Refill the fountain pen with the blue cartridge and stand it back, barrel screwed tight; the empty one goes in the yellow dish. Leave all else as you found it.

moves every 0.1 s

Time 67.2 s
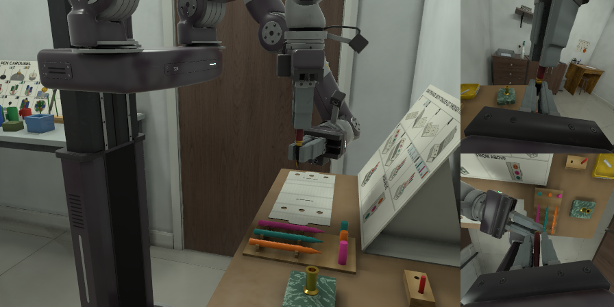C517 R528540414500600500500500400019e488424424 L527549413441500420420500559011e526496485

R499499501500477500500
R499499501500453500500
R499499501499446500500
R499499500499446499500
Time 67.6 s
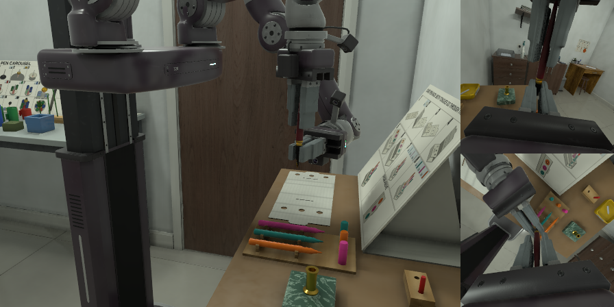C517 R528540414500600500562500422019e488424424 L527549413441500420420500559011e526496485

R498499501500446499500
R498499501500446500500
R499499500500446500500
R500499500500447500500
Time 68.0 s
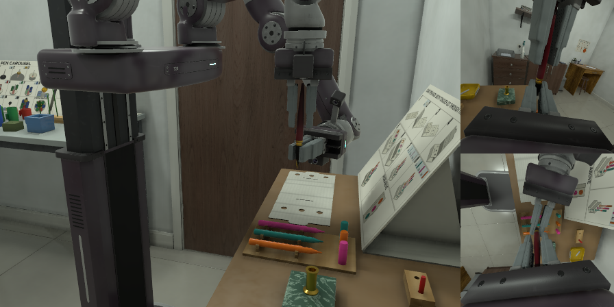C517 R528539414500600501600500493019e488424424 L527549413441500420420500559011e526496485

R499499501499446500500
R499499501499445500500
R499499501500446500500
R499499500500447500500
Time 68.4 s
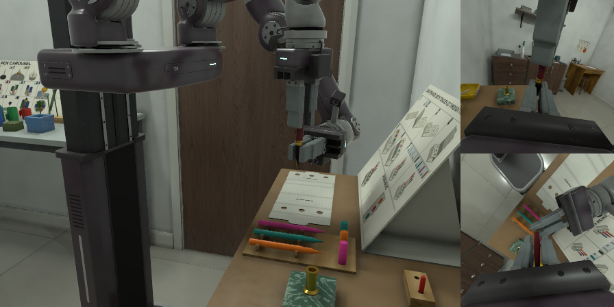C517 R528539415500600500572500569019e488424424 L527549413441500420420500559011e526496485

R499499500499446499500
R499499501499446499500
R498499501500446500500
R499499501500446500500
